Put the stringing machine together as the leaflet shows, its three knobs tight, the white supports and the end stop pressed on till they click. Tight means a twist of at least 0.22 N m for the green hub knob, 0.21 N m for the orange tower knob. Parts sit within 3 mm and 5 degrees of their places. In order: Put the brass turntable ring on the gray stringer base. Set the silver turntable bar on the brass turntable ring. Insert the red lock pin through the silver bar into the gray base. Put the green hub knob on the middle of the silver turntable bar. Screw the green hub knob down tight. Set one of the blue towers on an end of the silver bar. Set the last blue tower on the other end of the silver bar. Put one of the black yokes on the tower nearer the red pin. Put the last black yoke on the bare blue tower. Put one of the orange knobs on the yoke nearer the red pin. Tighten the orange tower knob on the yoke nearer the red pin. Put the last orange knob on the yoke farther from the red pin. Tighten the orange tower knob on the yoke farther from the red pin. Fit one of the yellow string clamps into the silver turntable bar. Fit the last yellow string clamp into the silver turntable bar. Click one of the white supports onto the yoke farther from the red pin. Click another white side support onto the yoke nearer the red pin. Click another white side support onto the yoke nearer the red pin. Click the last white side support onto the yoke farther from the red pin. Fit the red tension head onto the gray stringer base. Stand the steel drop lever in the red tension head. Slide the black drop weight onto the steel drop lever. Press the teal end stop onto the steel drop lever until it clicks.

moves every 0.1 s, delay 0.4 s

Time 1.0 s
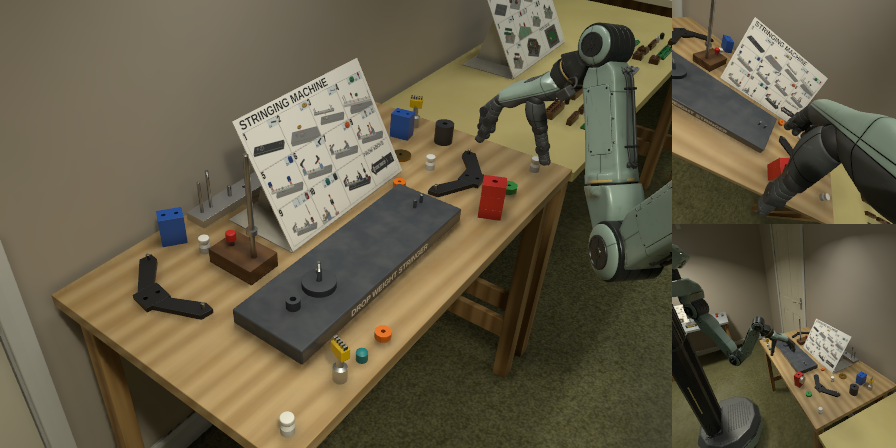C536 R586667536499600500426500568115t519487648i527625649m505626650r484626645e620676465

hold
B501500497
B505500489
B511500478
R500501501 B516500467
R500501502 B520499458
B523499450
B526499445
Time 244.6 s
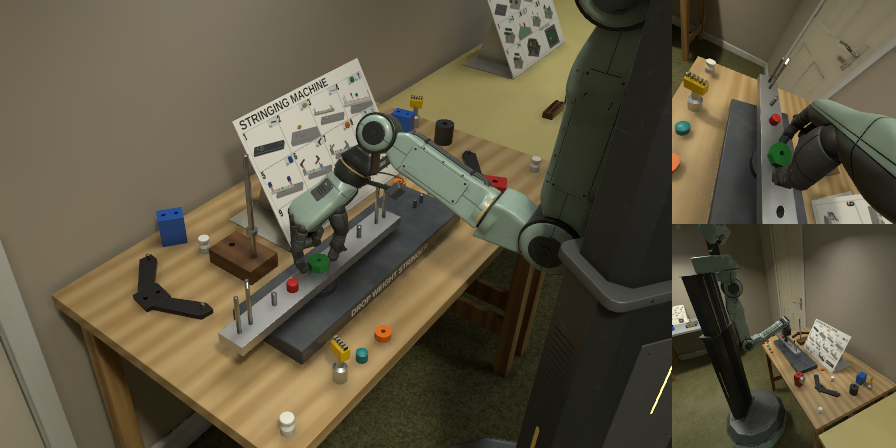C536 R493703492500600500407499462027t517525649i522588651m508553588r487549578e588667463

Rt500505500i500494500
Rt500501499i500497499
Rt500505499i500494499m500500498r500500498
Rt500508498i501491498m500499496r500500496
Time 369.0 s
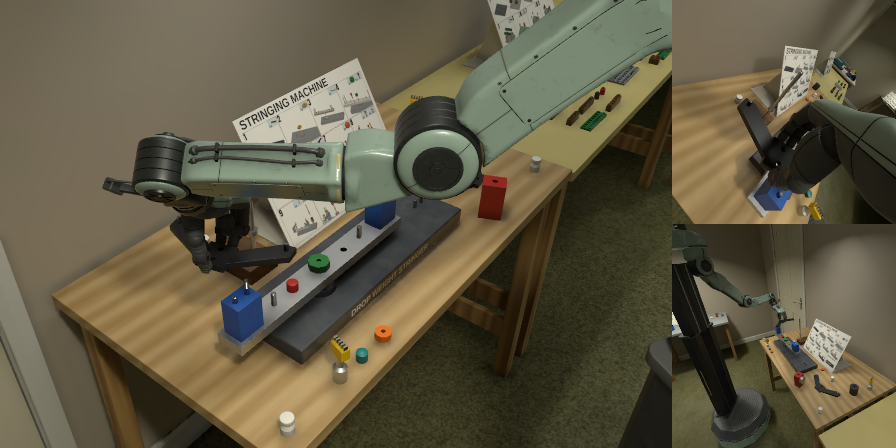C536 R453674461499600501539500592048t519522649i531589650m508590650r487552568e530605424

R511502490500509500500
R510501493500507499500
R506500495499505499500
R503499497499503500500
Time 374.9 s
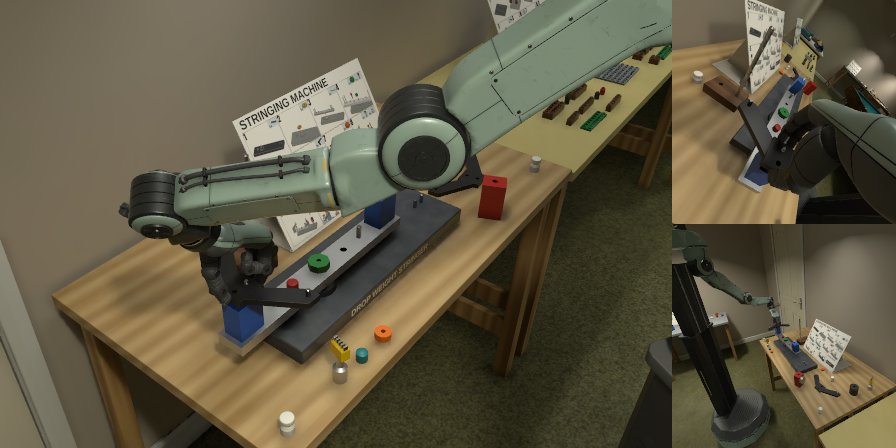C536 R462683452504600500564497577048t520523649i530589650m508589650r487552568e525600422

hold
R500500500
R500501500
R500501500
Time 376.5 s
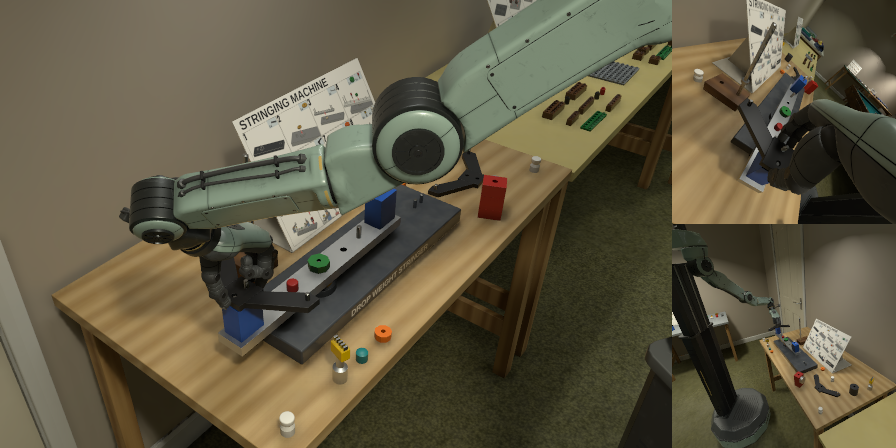C536 R462685452504600500564497577048t520523649i530589650m508589650r487552568e523598422

hold
hold
R500499500
hold
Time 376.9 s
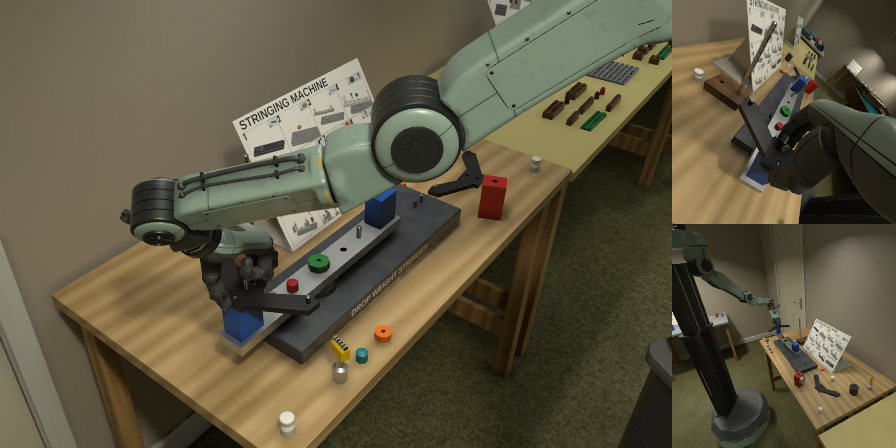C536 R462686452504600500564497577048t520523649i530589650m508589650r487552568e523597422

hold
hold
hold
hold
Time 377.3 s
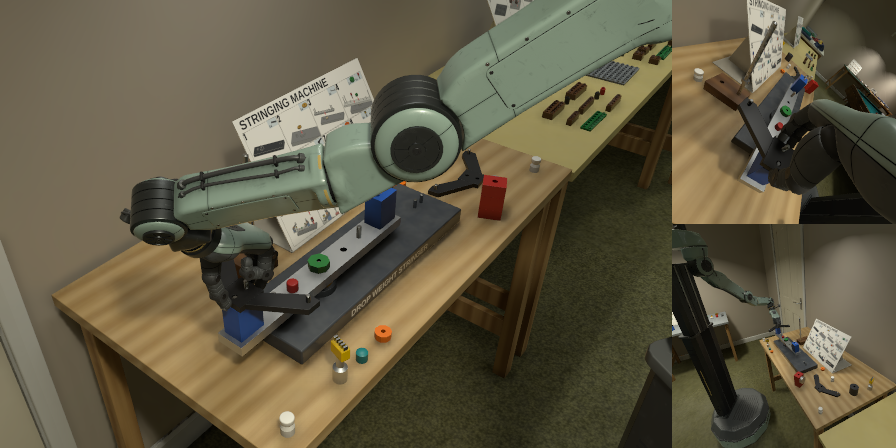C536 R462686452504600500564497577048t519523648i530589650m508590650r487552568e523597422

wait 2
R500500500500500500500t502524495i499488498m500488497
Rt501508499i500496499m500496499
Rt500499500i500501500m499500500
Rm500501500
Ri500501500
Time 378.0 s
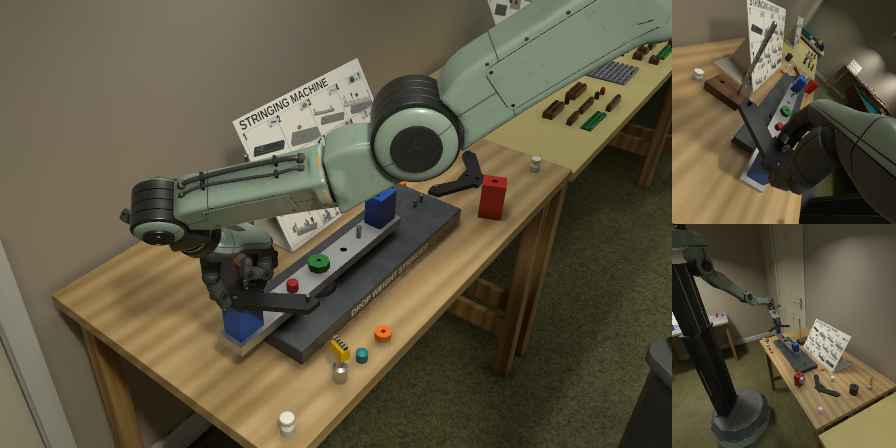C536 R462686452504600500564497577048t519523648i530589650m508590650r487552568e523597422

Rt500499500m500501500
Rt500498500i500503500m500503500
Rt500493500i500507500m500506499r500498503
Rt501492500i500508500m500507499r500497507
Rt501495500i500504500r500497508
Rm500502500r500499507
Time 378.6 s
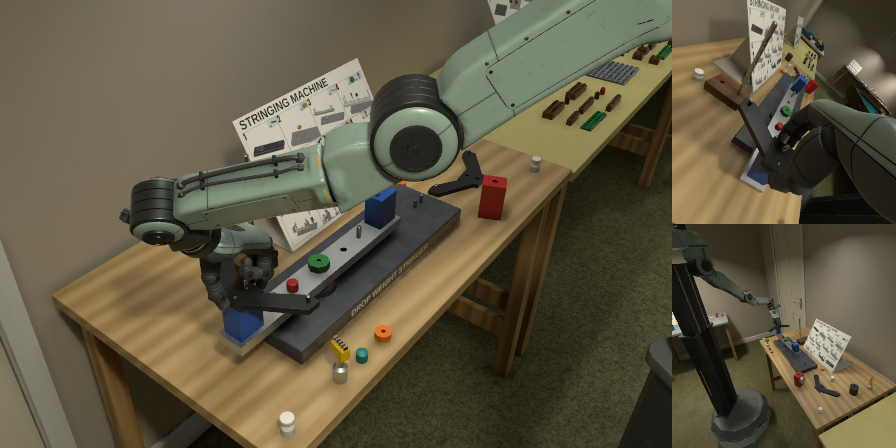C536 R462686452504600500564497577054t519519649i531592650m508593650r487552568e523597422

Rr500500505
Rr500500503
hold
hold
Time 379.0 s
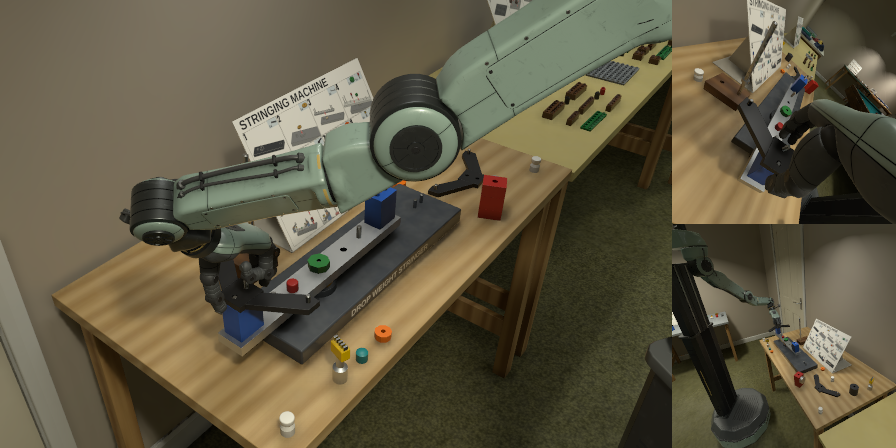C536 R462686452504600500564497577067t520513649i531599650m508600650r487549575e523597422

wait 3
R501497500r500500501
R501493500500499501500
R502487501500497501500
R503483503500496502500
R506481507500495502500
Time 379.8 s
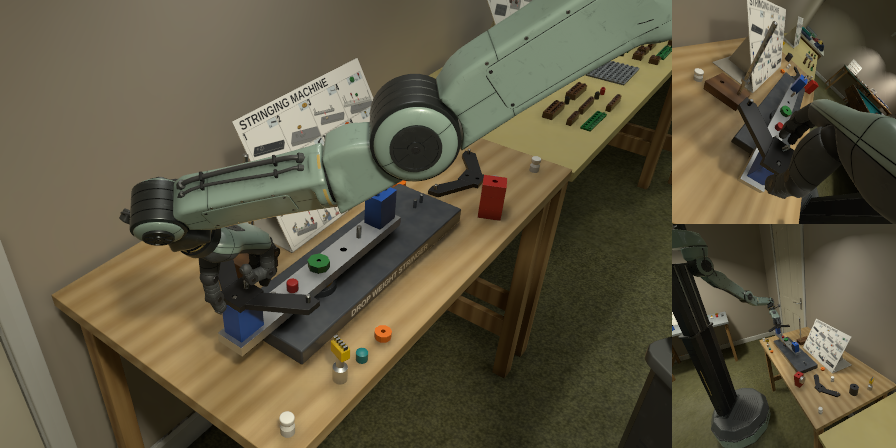C536 R462686452504600500564497577068t520513649i531599650m508600650r487549579e523597422

R511482512500494502500
R514483516500493501500
R518485523500491500500
R523487530501488500500
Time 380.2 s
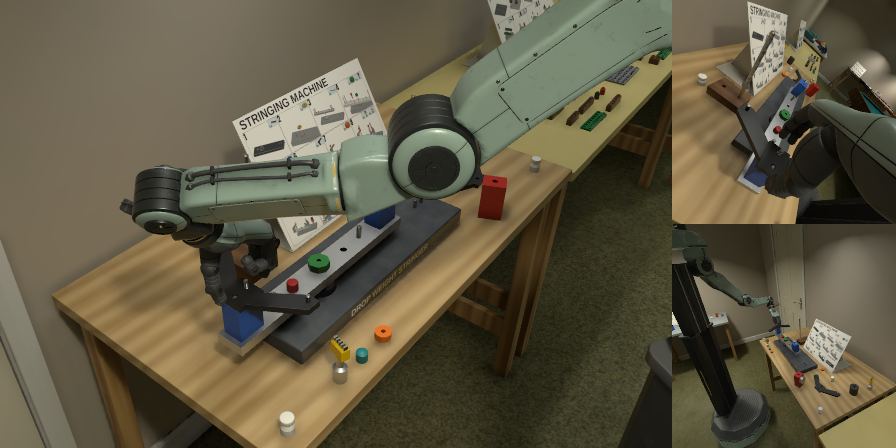C536 R462681453502600500561498579068t520513649i531599650m508600650r487549580e529604422

R526489535501487500500
R528489537500487500500
R529489538500486500500
R531489538501486500500
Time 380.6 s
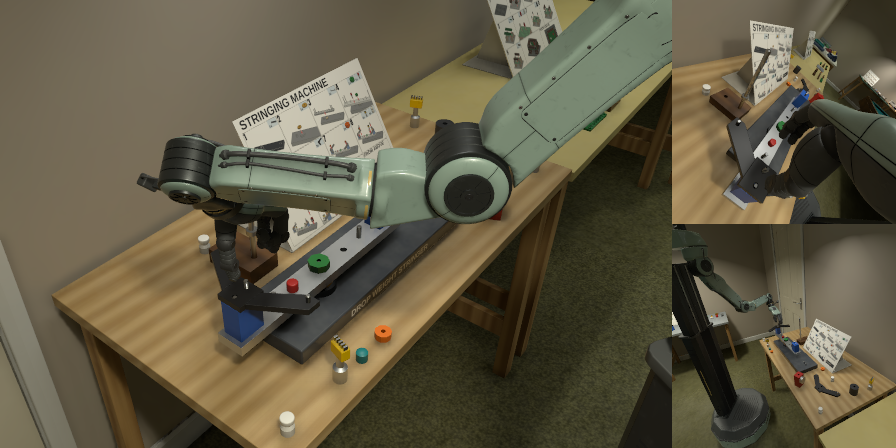C536 R468673460500600500552500586068t520513649i531599650m508600650r487549580e541614423

R531490538501486500500
R530490537501486500500
R529491537501487500500
R528492538501488500500
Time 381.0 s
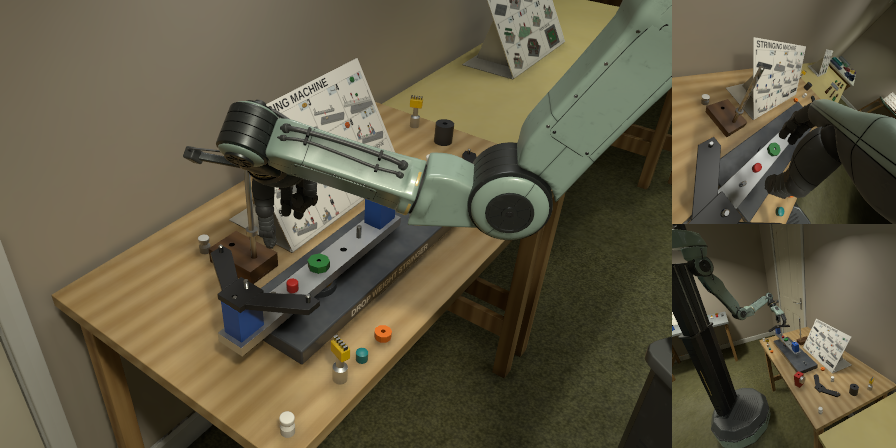C536 R479668476500600500533500594068t520513649i531599650m508600650r487549580e557623428

R527492538500488500500
R527492538500488500500
R527492539501488500500
R528493538501488500500
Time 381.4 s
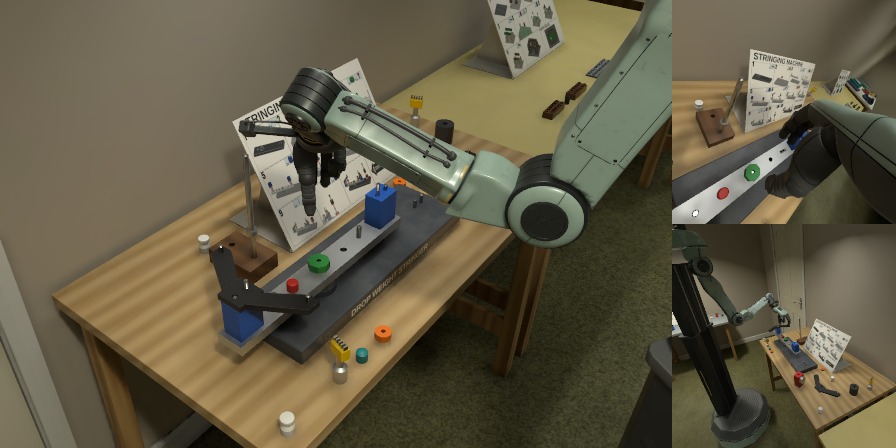C536 R492663492500600500512500599068t520513649i531599650m508600650r487549580e571628430

R528492538501489500500
R529491538501489500500
R528491539501489500500
R528492539501488500500
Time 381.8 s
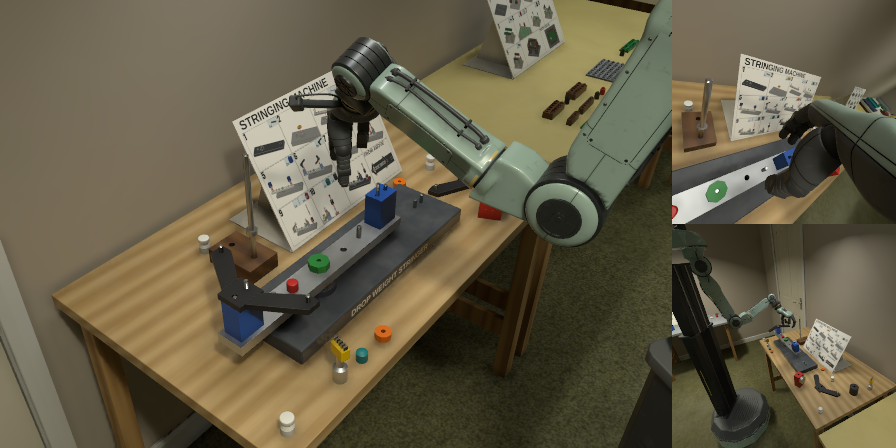C536 R504660509500600499493501600068t520513649i531599650m508600650r487549580e579630433

R528492539501488500500
R528492539500489500500
R528492538500489500500
R529492538501488500500
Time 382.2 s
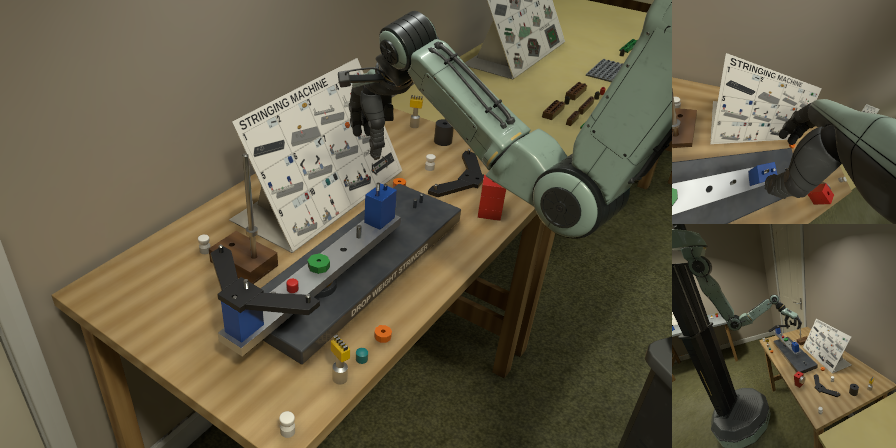C536 R517656526500600500475500597068t520513649i531599650m508600650r487549580e583629438

R530492538501489500500
R531494537500490500500
R533496536500490500500
R533497535501490500500
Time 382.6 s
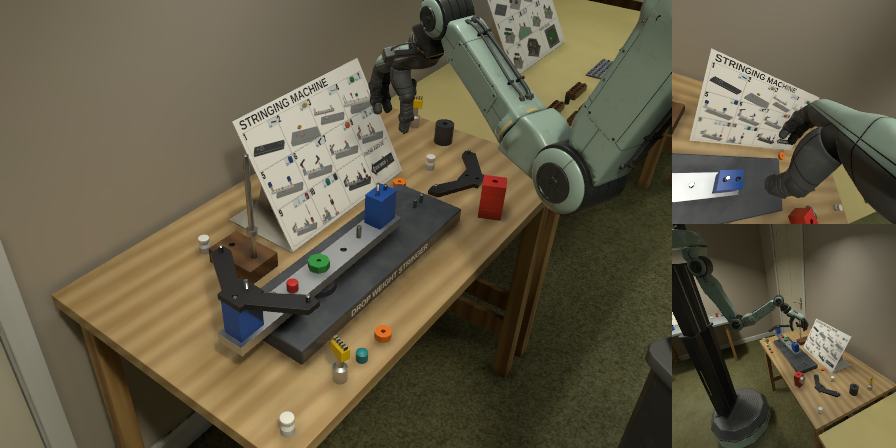C536 R529653543500600499458501591068t520513649i531599650m508600650r487549580e584627448

R534497535501490500500
R534496534500491500500
R534495534500491500500
R534495534500491500500
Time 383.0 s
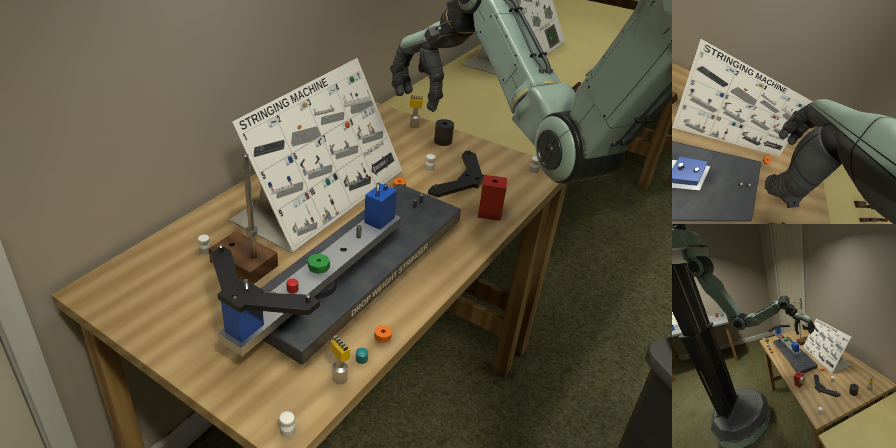C536 R542650560500600499443500582068t520513649i531599650m508600650r487549580e588623461

R535496533500491500500
R535497532501491500500
R535496530501492500500
R533496529501492500500
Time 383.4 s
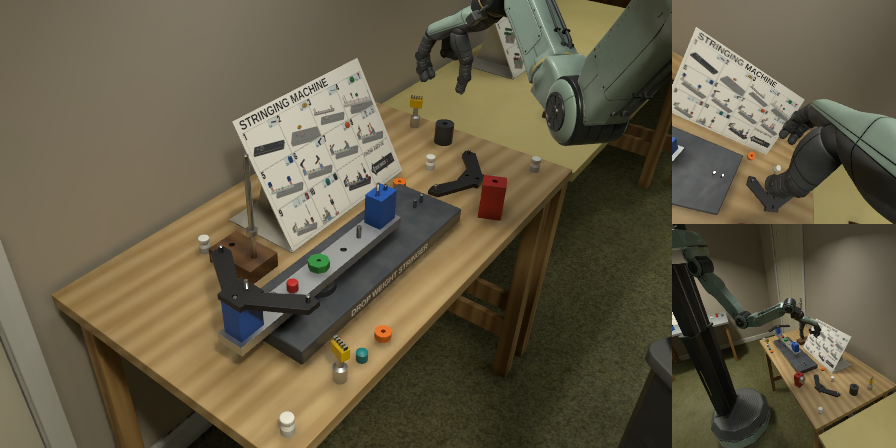C536 R559648577500600499430500571068t520513649i531599650m508600650r487549580e595613479

R528497526501493500500
R522497523500494500500
R516497517500495500500
R510498510
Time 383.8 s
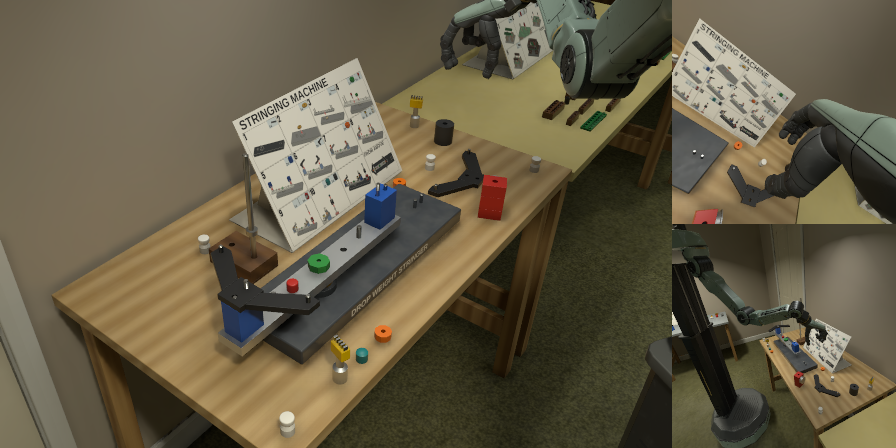C536 R573647589500600499422500563068t520513649i531599650m508600650r487549580e600604490

R505499504501499500500
hold
hold
R500500500
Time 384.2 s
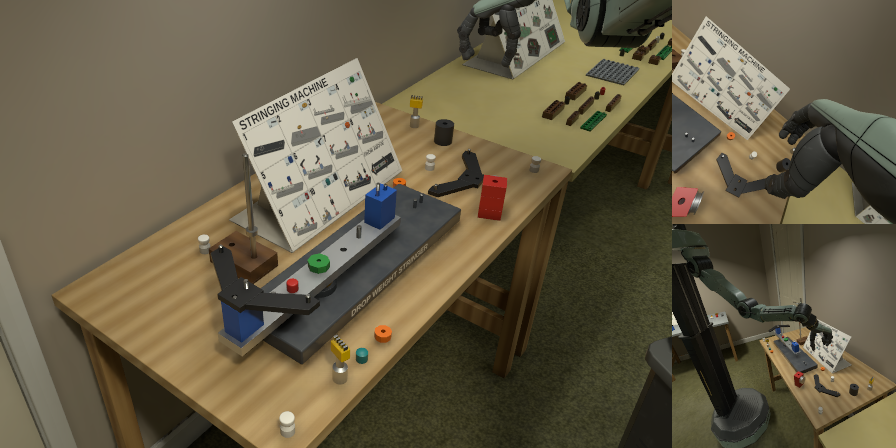C536 R583646600499600499416500554068t520513649i531599650m508600650r487549580e607587503

hold
hold
R500500500
R500502500
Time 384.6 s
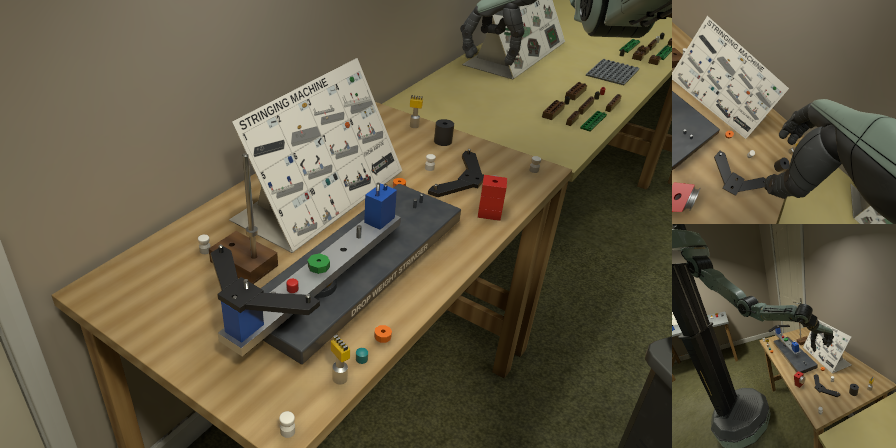C536 R584646601499600500415500553068t520513649i531599650m508600650r487549580e607587503

R500507500e499507500
R500511500e499513500
R500516500e499518500
R500519501e499519500
R499523500e499521500
